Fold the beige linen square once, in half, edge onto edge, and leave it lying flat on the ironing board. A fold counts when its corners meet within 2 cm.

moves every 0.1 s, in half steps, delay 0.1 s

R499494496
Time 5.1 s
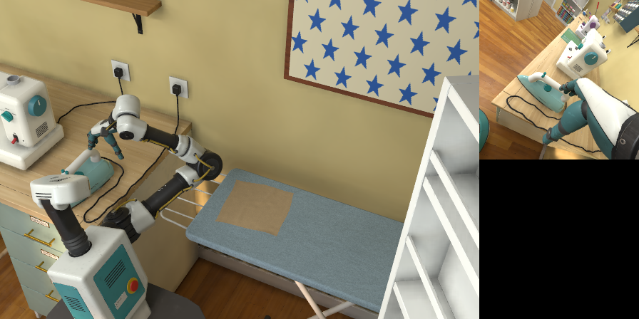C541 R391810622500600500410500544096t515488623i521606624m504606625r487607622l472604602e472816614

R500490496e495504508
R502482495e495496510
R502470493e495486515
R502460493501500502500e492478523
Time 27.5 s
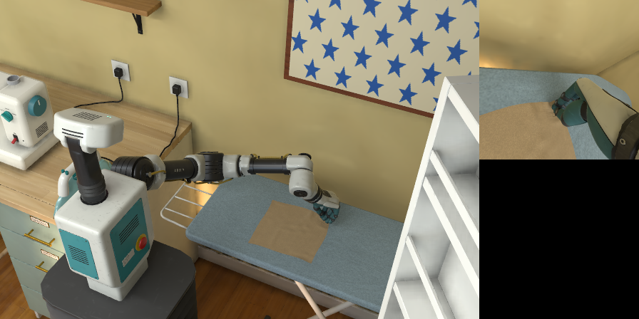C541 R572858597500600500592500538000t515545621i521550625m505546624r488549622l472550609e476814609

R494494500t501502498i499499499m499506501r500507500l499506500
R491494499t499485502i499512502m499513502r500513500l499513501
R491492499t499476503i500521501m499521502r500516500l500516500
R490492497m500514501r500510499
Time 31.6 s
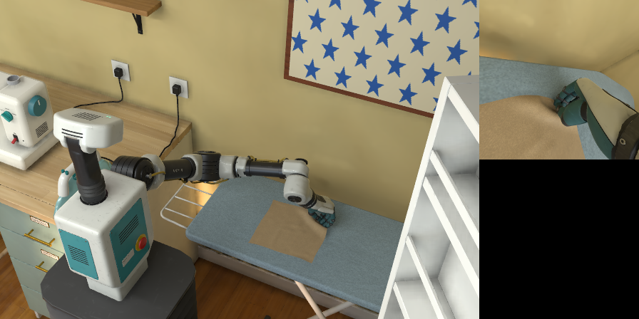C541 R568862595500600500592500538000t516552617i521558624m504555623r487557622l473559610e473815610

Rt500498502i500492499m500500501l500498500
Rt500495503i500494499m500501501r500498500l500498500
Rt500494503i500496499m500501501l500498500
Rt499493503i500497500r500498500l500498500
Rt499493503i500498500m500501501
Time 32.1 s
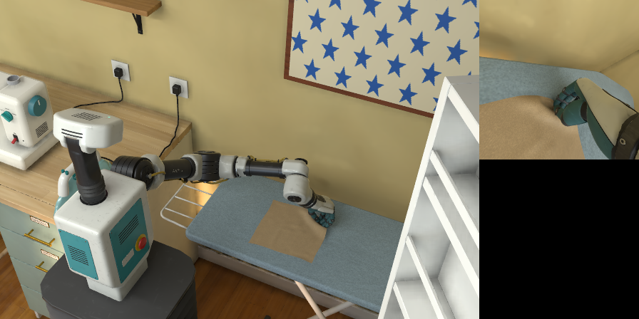C541 R568862595500600500592500538000t516545621i521557624m504556624r487554622l472556610e473815610

Rt500494502i500499500m500501501
Rl500499500
Rt500497501
hold
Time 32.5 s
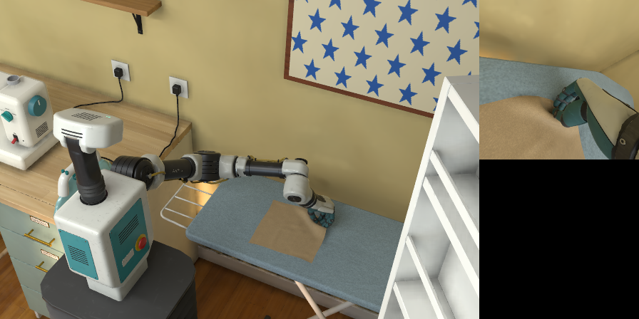C541 R568862595500600500592500538003t515539623i521558625m504557625r487553622l472555610e473815610

Rt500498501i500500501
hold
R493498498t500496501i500502501m500503501r500502500l500502500
R493480498t500488501i500511501m499511501r499512501l498510502
R493464498t500477501i500519501m500519501r500523501l499522501
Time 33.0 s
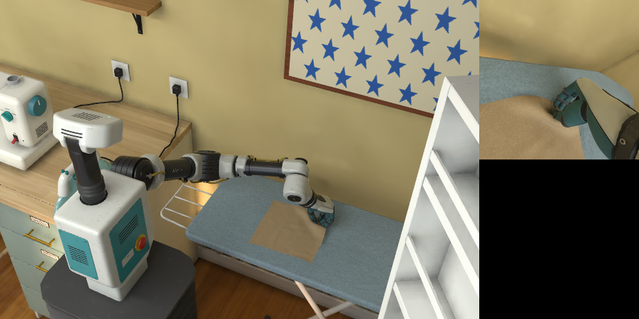C541 R567861595499600499592501539011t515535624i521561626m504560626r487556622l472558610e473814611

R492458497t500476500i500519500m500522500r500525500l500524500
R492466497i500516499m500517499r501516499
R492480497m500509499r500510499l501512498
R495488498r500505499
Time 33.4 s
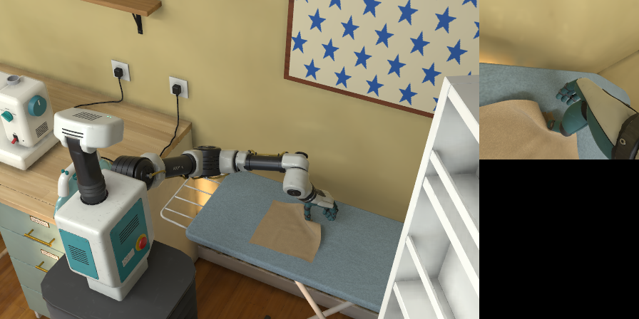C541 R566855595499600499592501539056t515512624i521582625m504583625r487580622l472582610e473811613

hold
R497496499t500499500
hold
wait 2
R501484502
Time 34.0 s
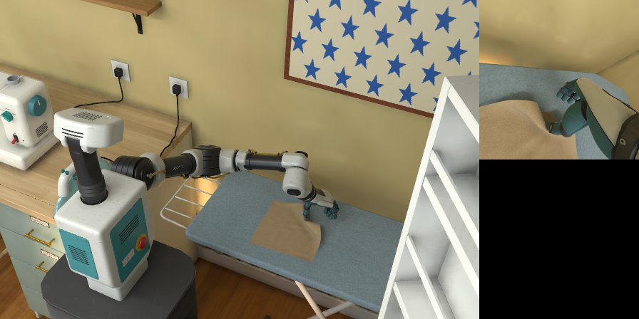C541 R566855594499600499592501539058t515510624i521583625m504583625r487584622l472586609e473811613

R505472502
R503468503
R498472501
R497482499
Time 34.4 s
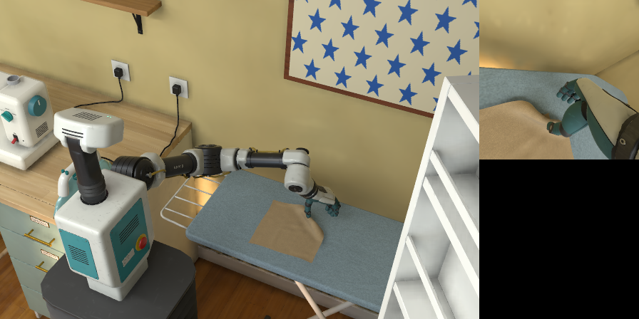C541 R567851595499600499592501539059t515510624i521583625m504583625r487584622l472586609e475809613

hold
hold
hold
R488496485497490499500t500494500i500506500m500506500r500506500l500505499
